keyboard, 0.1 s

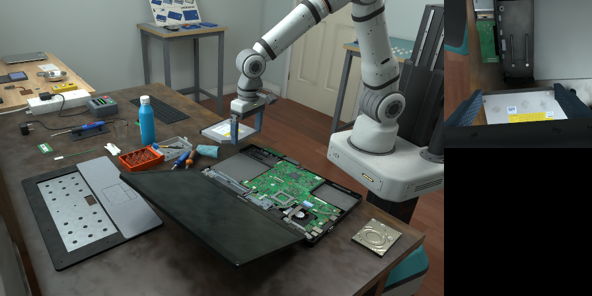R 87 485 956, 0 100 0, -68 1 -73, 105. Base. Camera 546, 1 49 87, 100 -2 0

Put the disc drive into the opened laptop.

> d1 s12 x10
